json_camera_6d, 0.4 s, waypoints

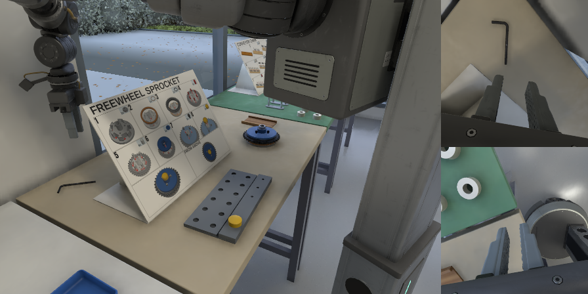R 432 -168 1179, 0 89 46, 78 29 -56, 15. L -388 -44 796, 1 89 45, -7 -45 89, 30. Base. Camera 1358, 0 -89 -45
{"right": {"position": [0.432, -0.168, 1.179], "rotation": [0.631, -0.355, 0.690, 0.776, 0.288, -0.561], "gripper": 0.015}, "left": {"position": [-0.388, -0.044, 0.796], "rotation": [-0.998, 0.036, -0.060, -0.070, -0.449, 0.891], "gripper": 0.030}, "base": [0.000, 0.000, 0.000]}

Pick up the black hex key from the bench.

{"right": {"position": [0.432, -0.168, 1.179], "rotation": [0.631, -0.356, 0.690, 0.776, 0.288, -0.561], "gripper": 0.015}, "left": {"position": [-0.413, 0.052, 0.811], "rotation": [-0.976, 0.099, -0.193, -0.217, -0.442, 0.870], "gripper": 0.030}, "base": [0.000, 0.000, 0.000]}
